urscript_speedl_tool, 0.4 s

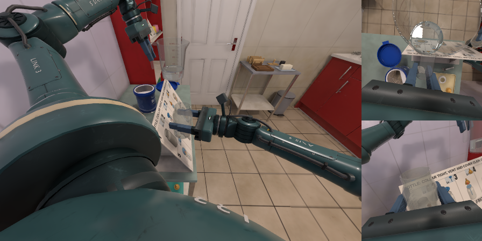R -12 266 304, -94 9 33, 34 0 94, 64. L -126 145 575, 34 94 3, -15 8 -98, 22. Base. Head 50 42. Camera 538, 0 67 74, 100 0 0

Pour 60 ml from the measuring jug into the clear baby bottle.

speedl(in_tool([0.002, 0.000, 0.000, 0.00, 0.00, 0.00]), a=5) # right
rq_move(130) # right
speedl(in_tool([0.091, 0.017, 0.040, -0.26, -0.01, 0.80]), a=5) # left
rq_move(255) # left
set_base([0.000, 0.000, 0.000])
set_head([0.00, 0.00])
